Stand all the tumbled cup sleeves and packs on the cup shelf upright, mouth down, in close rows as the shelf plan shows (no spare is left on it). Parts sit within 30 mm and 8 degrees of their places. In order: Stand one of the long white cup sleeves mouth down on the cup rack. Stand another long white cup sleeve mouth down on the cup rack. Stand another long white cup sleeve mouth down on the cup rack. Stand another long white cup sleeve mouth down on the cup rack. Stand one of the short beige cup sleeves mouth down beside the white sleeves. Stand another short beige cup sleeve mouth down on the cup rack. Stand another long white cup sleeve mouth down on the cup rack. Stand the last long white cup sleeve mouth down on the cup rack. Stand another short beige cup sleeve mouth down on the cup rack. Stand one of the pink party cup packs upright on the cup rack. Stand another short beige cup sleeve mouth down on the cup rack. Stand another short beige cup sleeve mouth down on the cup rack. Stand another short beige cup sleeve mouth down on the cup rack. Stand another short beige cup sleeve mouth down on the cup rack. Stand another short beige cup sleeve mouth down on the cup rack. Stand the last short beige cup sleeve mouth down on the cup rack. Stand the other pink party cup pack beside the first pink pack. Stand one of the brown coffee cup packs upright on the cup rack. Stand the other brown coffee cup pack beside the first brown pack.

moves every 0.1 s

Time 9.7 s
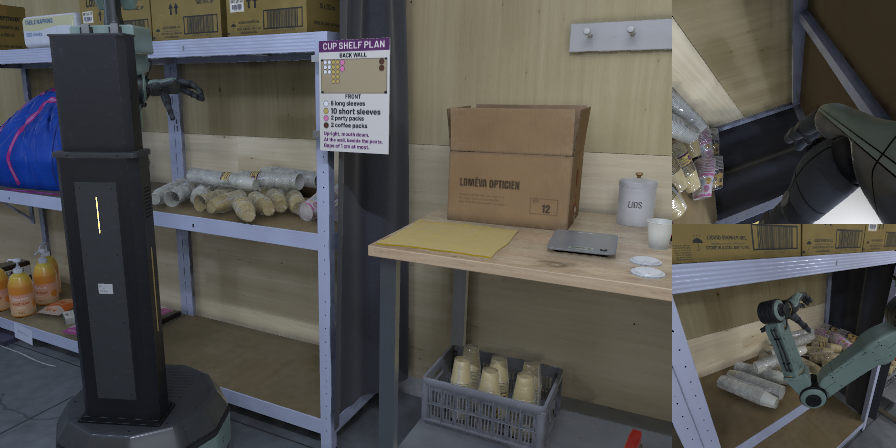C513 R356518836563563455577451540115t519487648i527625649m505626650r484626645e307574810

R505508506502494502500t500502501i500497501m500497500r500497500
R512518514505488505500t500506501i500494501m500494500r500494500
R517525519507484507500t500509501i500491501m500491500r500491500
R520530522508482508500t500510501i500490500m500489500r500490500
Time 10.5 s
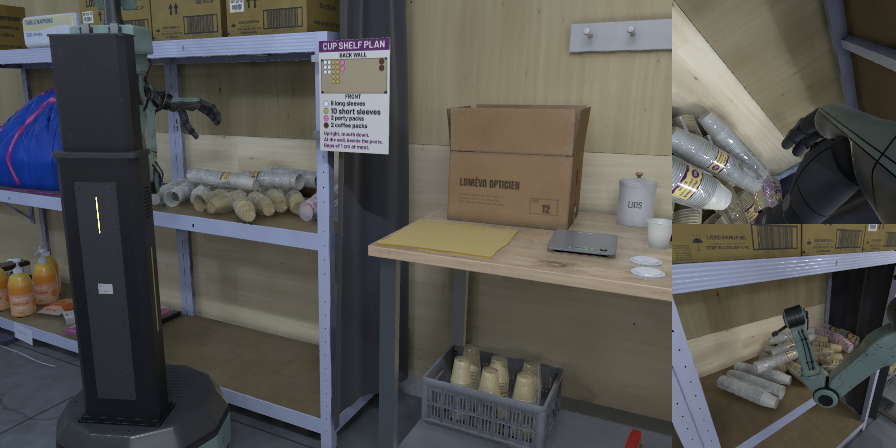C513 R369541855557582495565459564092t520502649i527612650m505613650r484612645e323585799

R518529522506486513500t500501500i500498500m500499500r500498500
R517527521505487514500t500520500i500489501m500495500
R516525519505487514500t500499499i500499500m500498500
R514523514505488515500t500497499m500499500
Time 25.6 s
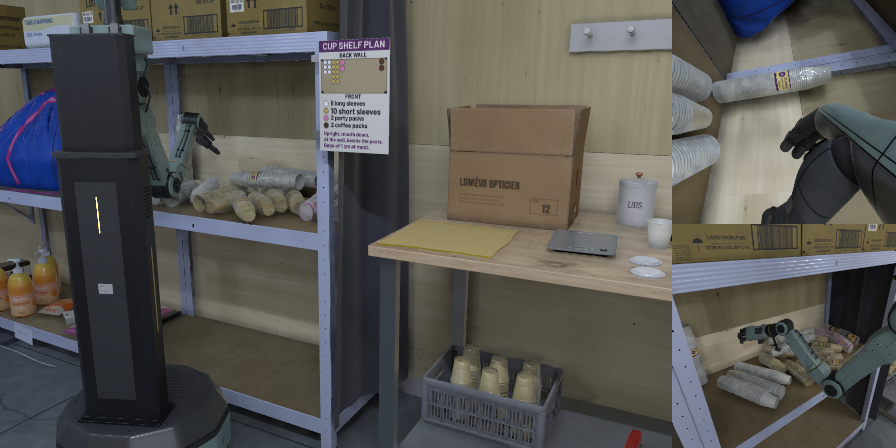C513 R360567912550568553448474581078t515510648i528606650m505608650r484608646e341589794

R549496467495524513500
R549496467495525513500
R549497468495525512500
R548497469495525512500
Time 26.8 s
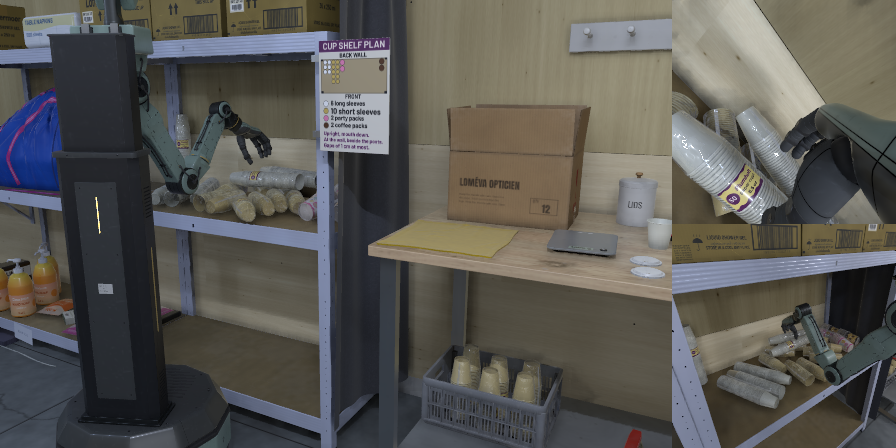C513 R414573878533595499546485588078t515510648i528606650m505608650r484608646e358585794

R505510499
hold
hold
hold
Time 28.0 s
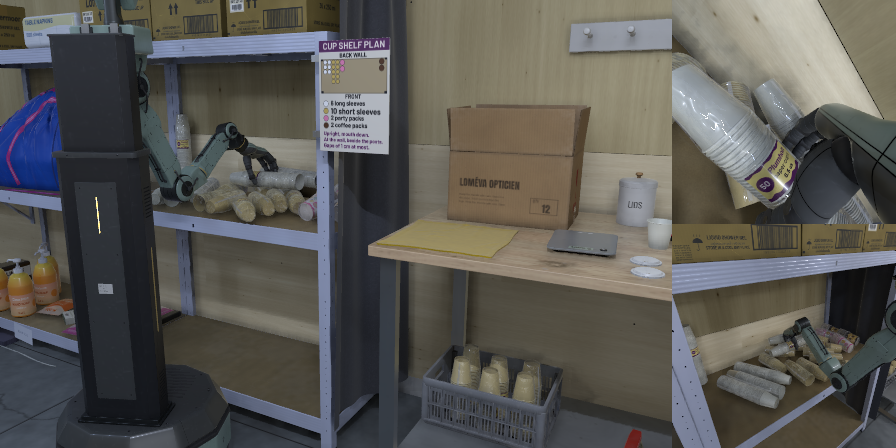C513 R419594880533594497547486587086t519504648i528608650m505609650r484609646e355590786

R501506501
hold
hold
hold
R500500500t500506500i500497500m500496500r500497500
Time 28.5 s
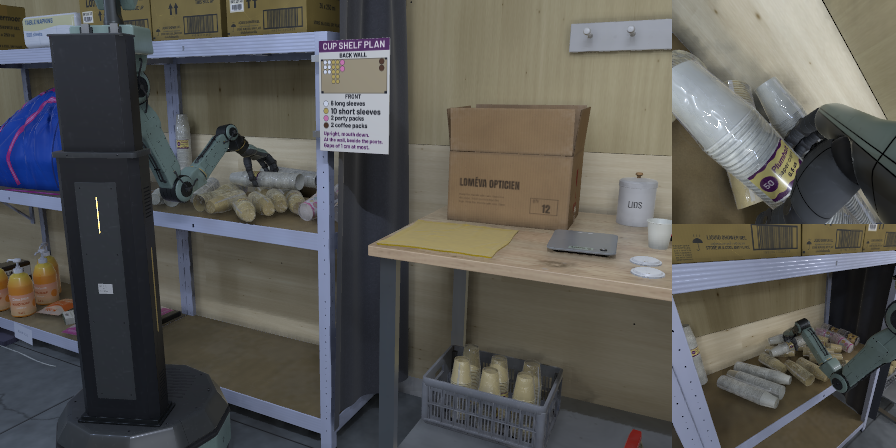C513 R420595880534594498547485587085t519504648i528608650m505609650r484609646e355590785

Rt500507500i500495500m500495500r500495500
Rm500495500
Rt500506500i500495500m500495500r500495500
Rt500505500i500495500m500495500r500495500
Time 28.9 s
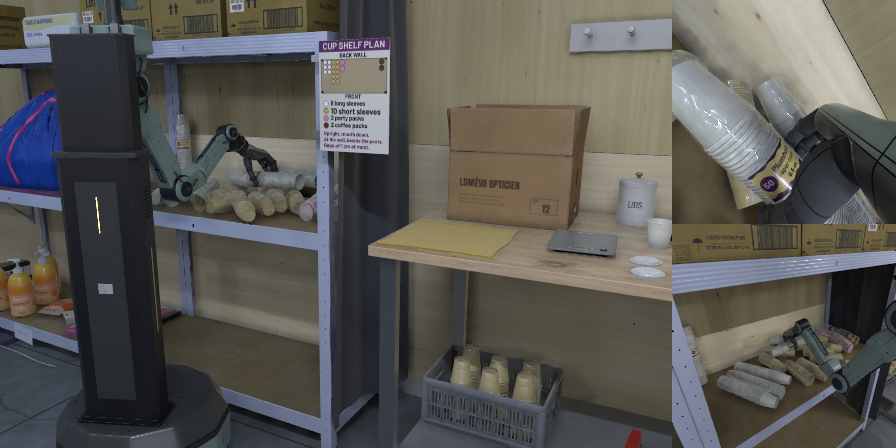C513 R420595880534594498547485587071t520512648i528602650m505602650r484603646e355590785

Rt500505500i500495500m500495500r500495500
Rt500500501i500495500m500495500r500495500
Rt500499500i500495500m500499500r500495500
Rt500508500i500497500m500499500r500495500
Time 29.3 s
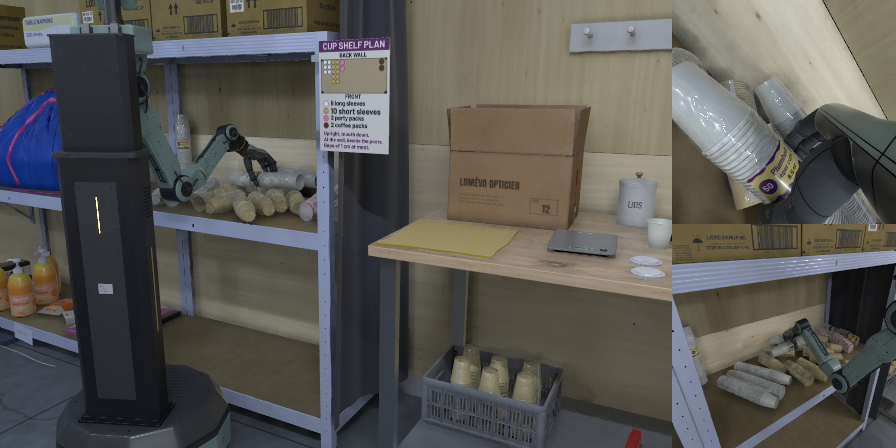C513 R420595880534594498547485587068t519511649i528597650m505598650r484597646e355590785

Rt502526497i499490499m500496499
Rt503540492i499482497m500490498r500495499
Rt503542491i499479497m500489498r500494499
Rt503542490i500476496m500486498
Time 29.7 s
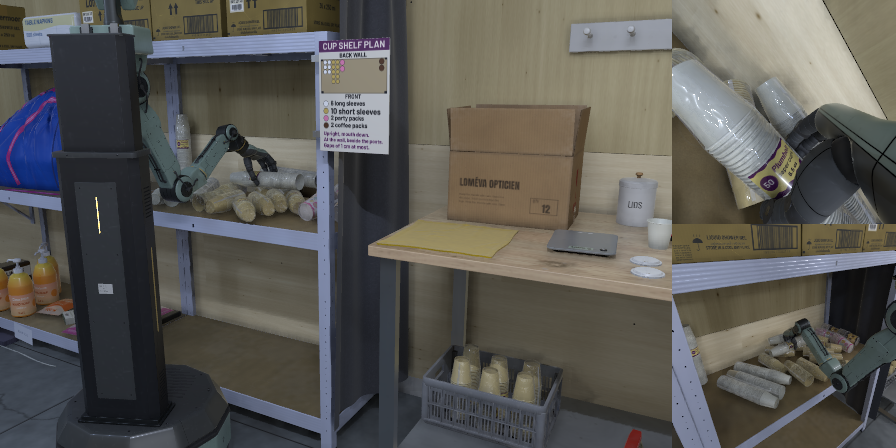C513 R420595880534594498547485587062t520517649i527597650m505598649r484597645e355590785

Rr500493499
R500499500i500476496
R499491500
R498479500
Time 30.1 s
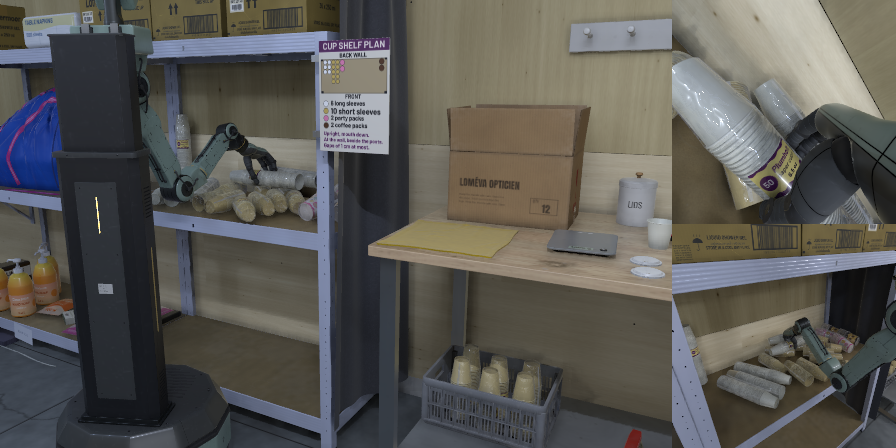C513 R419593880534594498547486587062t521516649i527597650m505597650r484596645e355590786

R492468502502501502500
R485462506505503503500
R480465510507505505500t500542489
R477473513508506506500
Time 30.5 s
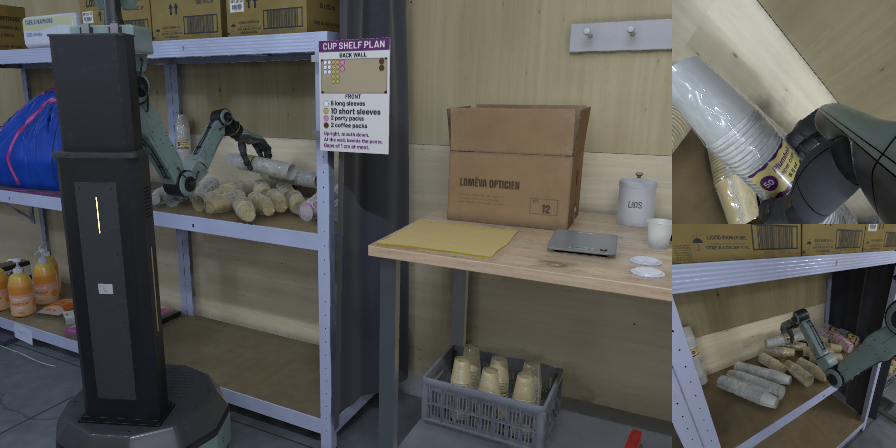C513 R412577883528596504553481583061t521516649i527597650m505597650r484595645e356587792

R484485510506504504500
R494494504
hold
hold
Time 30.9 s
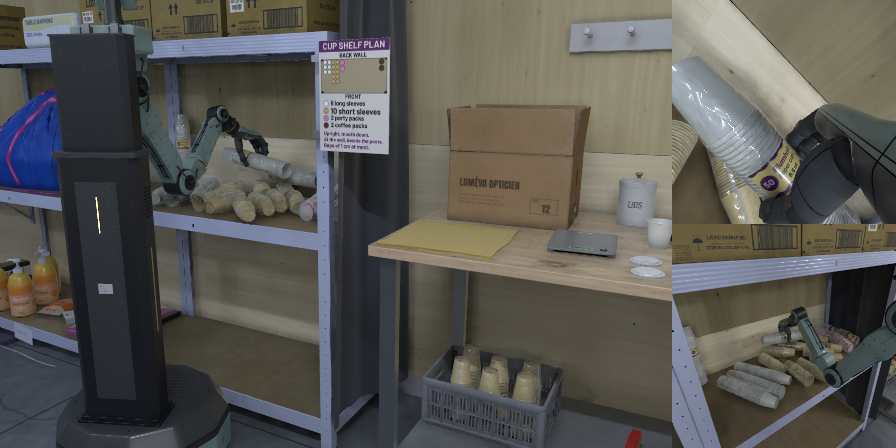C513 R409575885526596507555479581061t521517649i527597650m505597650r484595645e355586794

R487493508502501502500
R472485517505503504500
R461480524509506507500t499541489m501487497
R455478528512508510500
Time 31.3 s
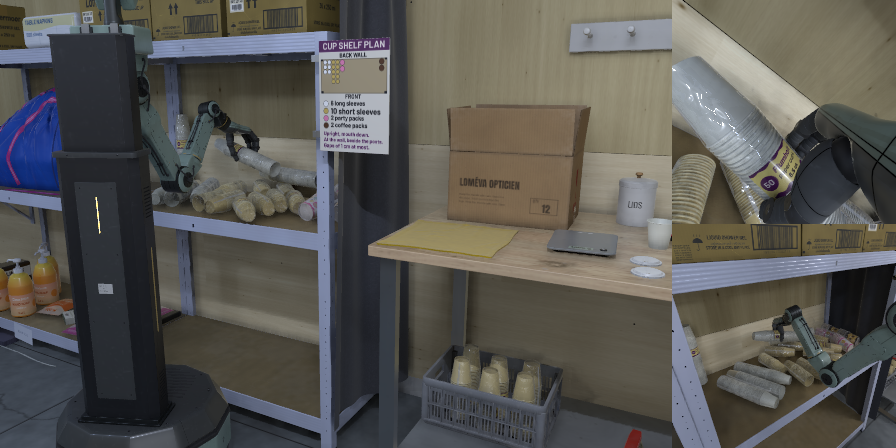C513 R396568894518597516562476575061t520517649i527597650m505597650r483596645e352584798

R452478530514509512500
R450478531516510514500
R449479531517510515500
R448480531517510515500
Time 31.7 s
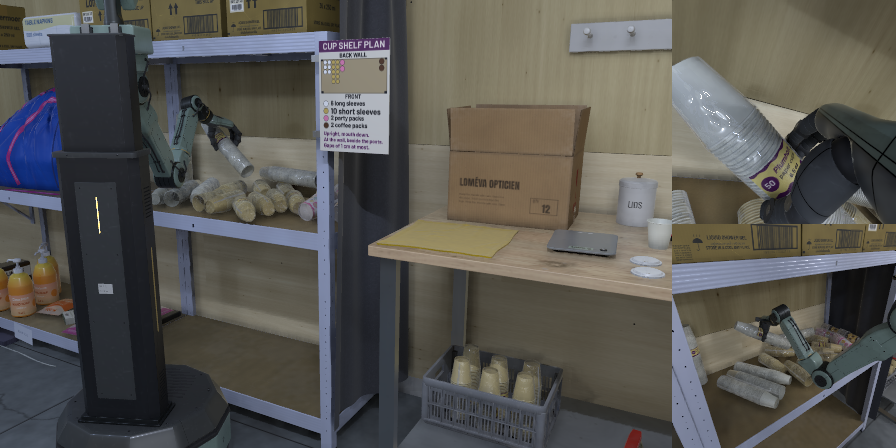C513 R374558908501593538578475557061t520517649i527597650m505597650r483596645e343581805

R448480531518511515500
R448482531518511516500
R448483530518510517500
R447484530519510518500
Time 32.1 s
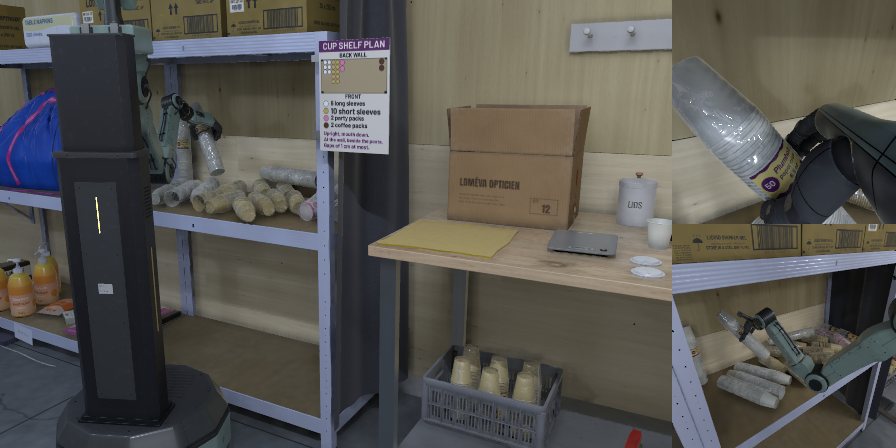C513 R351549922488577563591484537061t519517649i527597650m505597650r483596645e332578810

R447487531519510518500
R448490531518510518500
R450493530518509517500
R452496529518509516500
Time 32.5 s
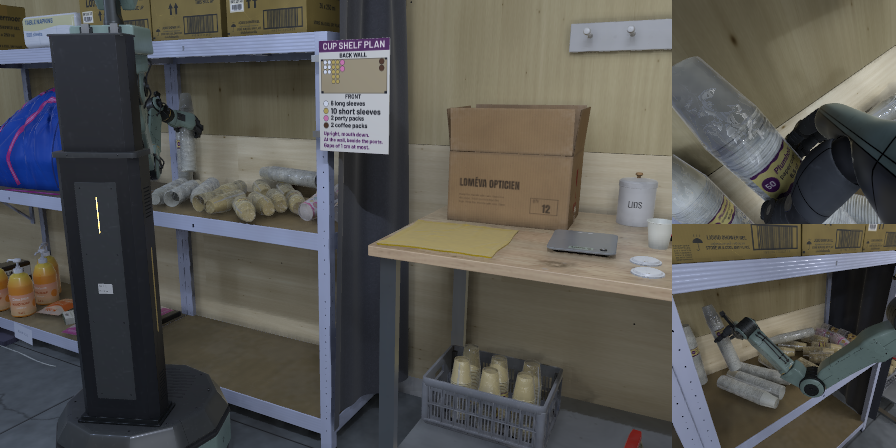C513 R328545936481552583598502521061t519517649i527597650m505597650r483596645e320575813

R454503528517508514500
R457511527516507511500
R464521524514506505500
R473532520509505498500
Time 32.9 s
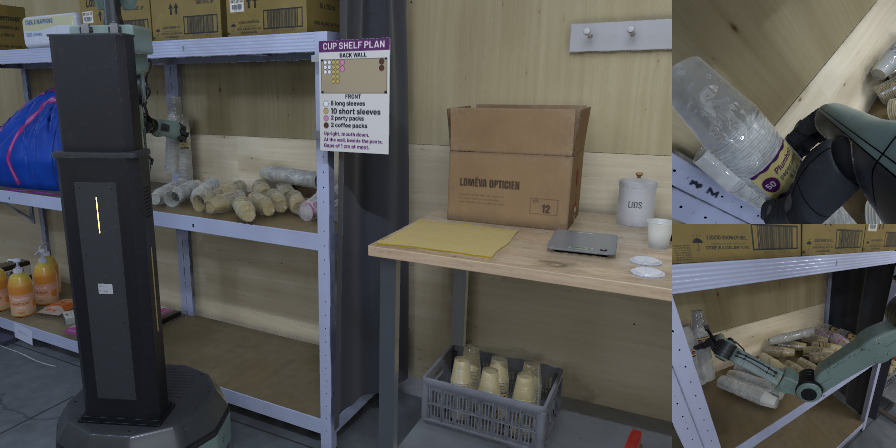C513 R311551947486531594599510512061t519517649i527597650m505597650r483596645e310571814

R481538517505504493500
R490536514502502490500
R495532512499501490500
R498522510499501494500
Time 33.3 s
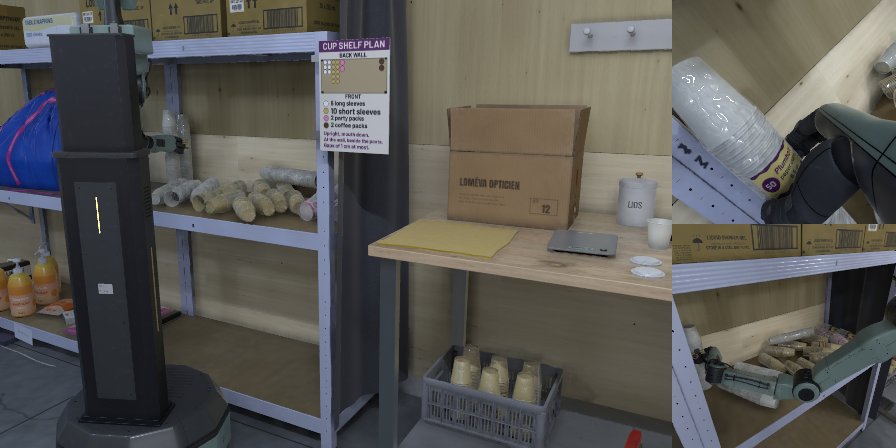C513 R305566954493530595600496509061t518517649i527597650m505597650r483596645e306568816

R499513509499500498500
R500506505499500499500
hold
hold
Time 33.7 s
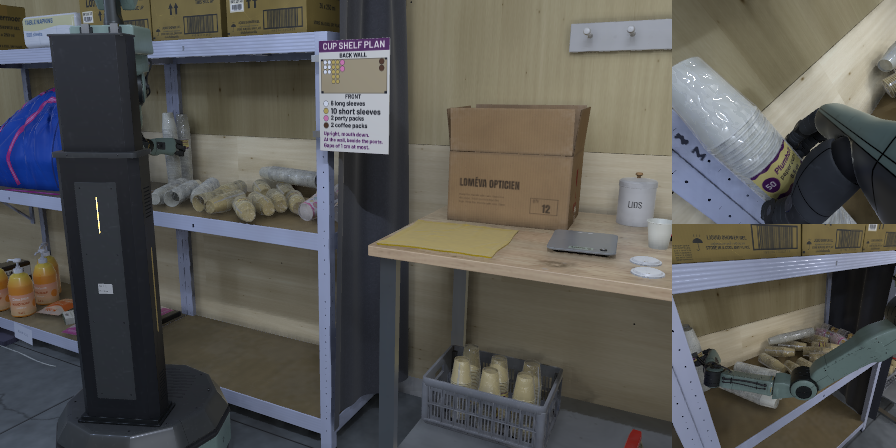C513 R305568956493530595599495509061t519517649i527597650m505597650r483596645e305565818

hold
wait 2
R501500501
R501502502499500501500
R501503504499500502500
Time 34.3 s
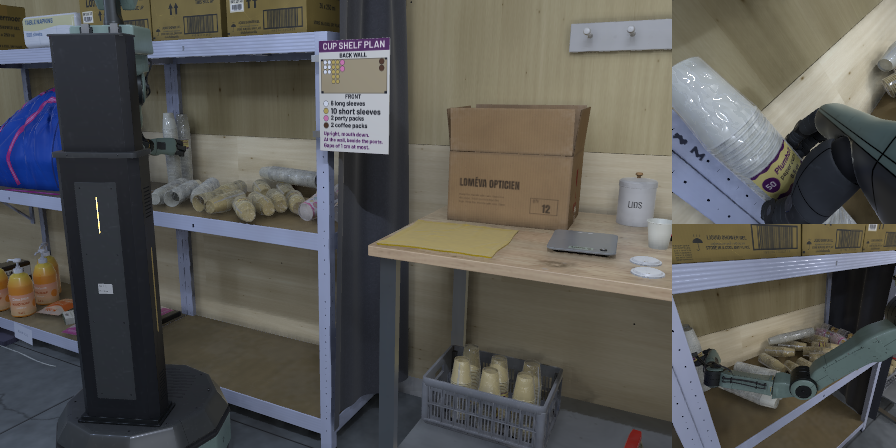C513 R305569956493531595600496509061t519517649i527597650m505597650r483596645e305565819

R501503504499500502500
R500503504498500501500
R500503503
R500503501
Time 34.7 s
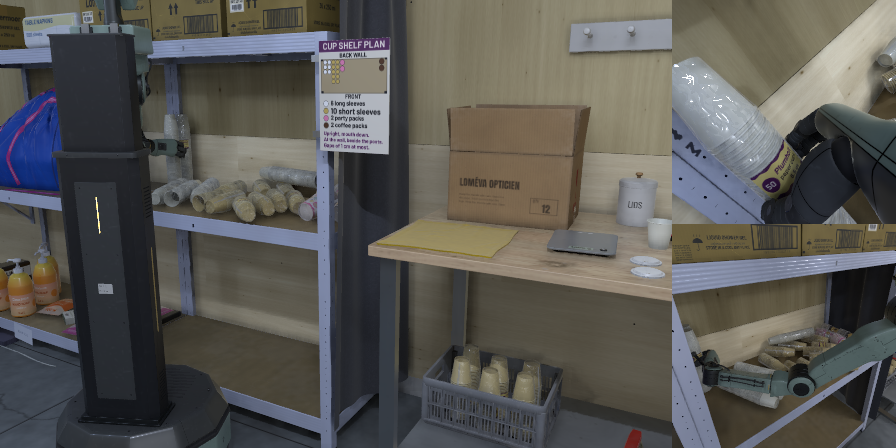C513 R306571958493533594600498509061t519517649i527597650m505597650r483596645e305563820

R500503500500500501500
R500504500
R500505499
R500499500
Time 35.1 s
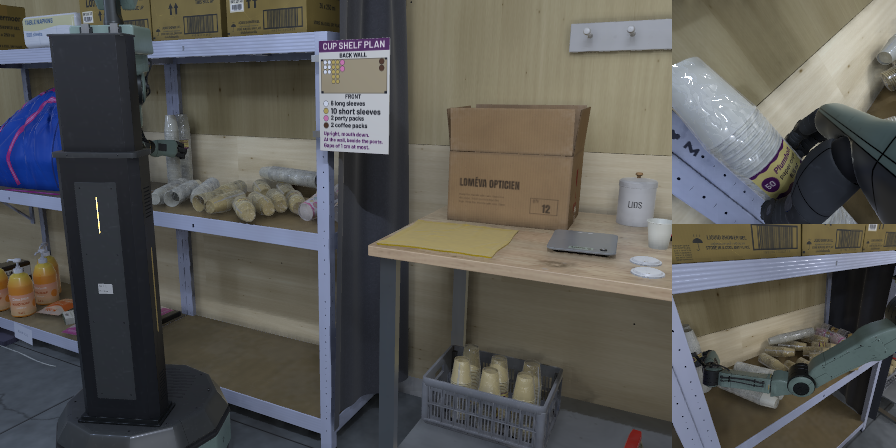C513 R306571958492532594600498509061t519517649i528597650m505597650r484596645e305563821

hold
hold
hold
hold
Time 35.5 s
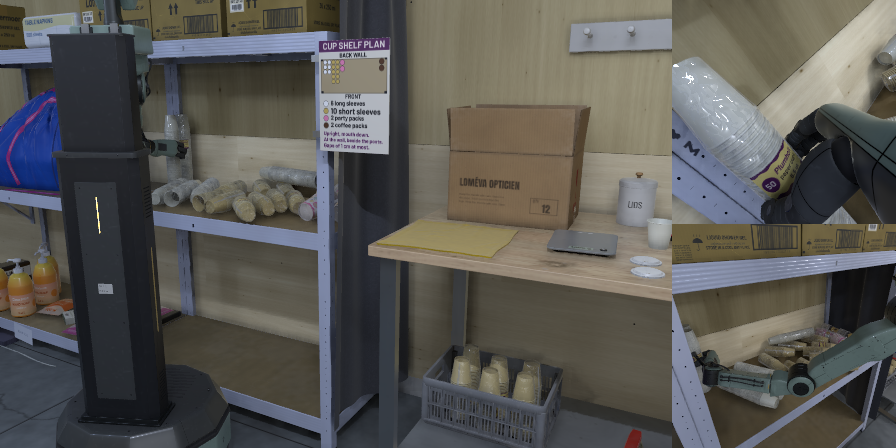C513 R306571958492533594600498509061t519517649i527597650m505597650r483596645e305563821

Rt502541489r502494500
R499500499t494487499i500513500m500512500r500513500
Rt493481498i500517499m500515500r500516500
Rt493482499i500517499m500516501r499517500
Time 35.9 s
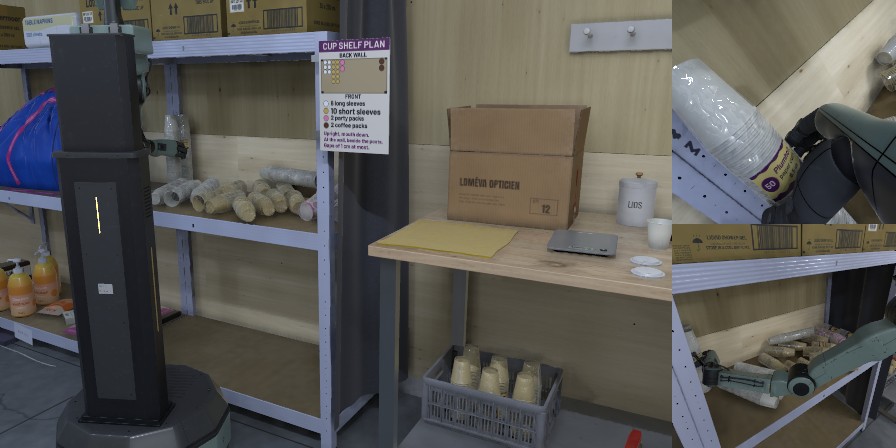C513 R305571958492533594600499509085t513505648i527609650m505609650r484609645e305563820

Rt496487499m500509500r499506499
Rt499500500i500498501m500499500r500497500
Rt500506500i500493501m500495499r500493500
Rt501508501m500494500
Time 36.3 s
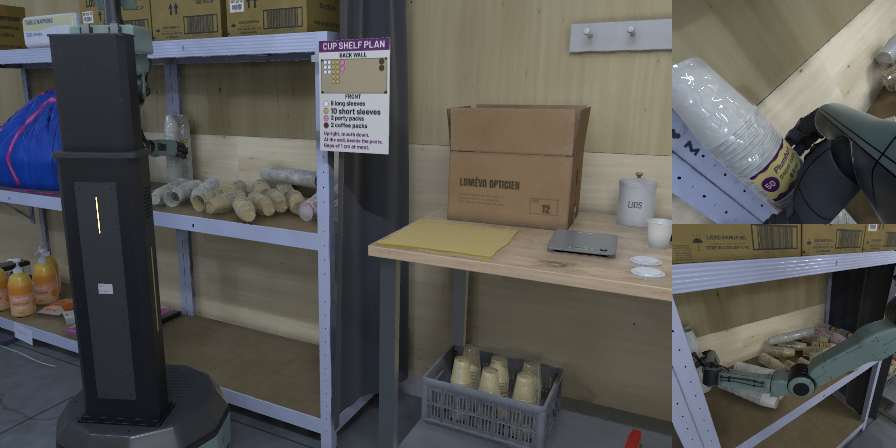C513 R305571958492533594600498509088t512502648i527609650m505610650r483608645e305563820

Rt501507501i500496500m500497500r500497500
hold
Rt501503500
hold
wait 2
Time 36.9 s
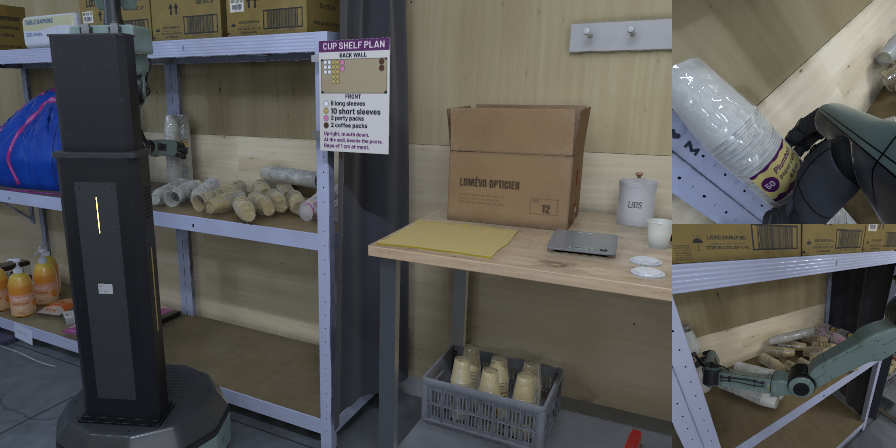C513 R305571958492533594600498509079t513509648i527607650m505608650r483606645e305563820

R501499492
R502497482
R502496473
R503494467500500499500
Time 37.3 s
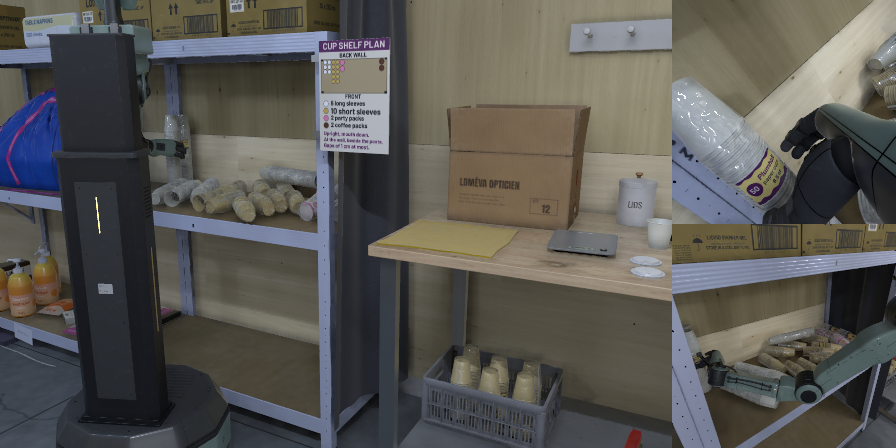C513 R306570949492533594600498509079t513509648i527607650m505608650r483606645e306570814

R513494465497500497500
R524493465493500496500
R537493467489500494500
R550492470486500491500
